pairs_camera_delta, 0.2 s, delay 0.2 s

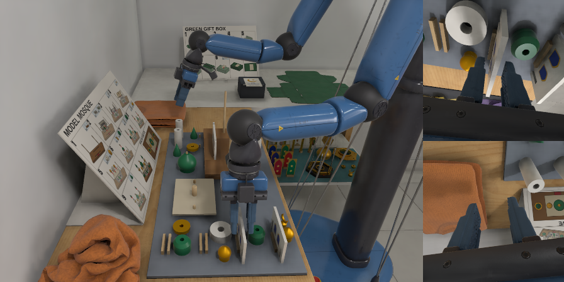R -120 -151 1135, -35 84 41, 21 50 -84, 40. L 67 189 678, -1 97 25, 100 -1 5, 26. Base. Camera 574, 2 -86 -51

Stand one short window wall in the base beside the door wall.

R: position x=+0 y=+0 z=+0 | L: position x=+0 y=+2 z=+2 rotation rx=+0.0 ry=+0.0 rz=+0.1 grip=-26 | base forward=+0 left=+0 turn_left=+0.0
